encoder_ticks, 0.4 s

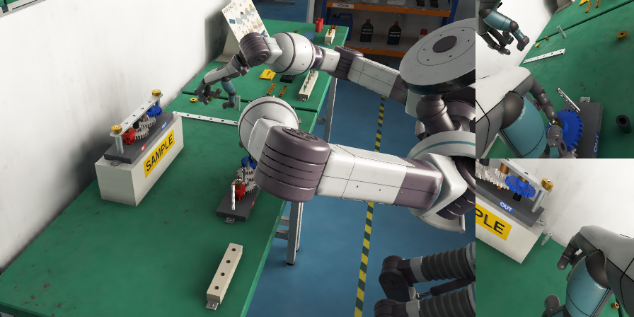R joints 123 42 -70 101 58 -83 52, 855 -137 151, 7 0 -100, 100 6 7, 31, tips 24 23 135, 24 93 137, 9 54 92. L joints -21 137 60 124 77 -39 41, 666 25 78, 8 -1 -100, -68 73 -6, 5, tips 26 -39 134, 27 -71 136, 9 -56 78. Torso joints 280. Base. Camera 265 1194 877, 30 -78 -55, -93 -36 0
3443,2525,1255,3198,2704,1101,2639,31,24,23,135,24,93,137,9,54,92,1805,3603,2725,3456,2922,1610,2518,5,26,-39,134,27,-71,136,9,-56,78,280,0,0,2048

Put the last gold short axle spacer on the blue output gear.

3421,2573,1254,3130,2720,1179,2545,27,24,23,135,25,89,135,9,54,92,1808,3603,2726,3456,2926,1609,2516,8,26,-37,134,29,-74,136,9,-57,78,280,0,0,2048
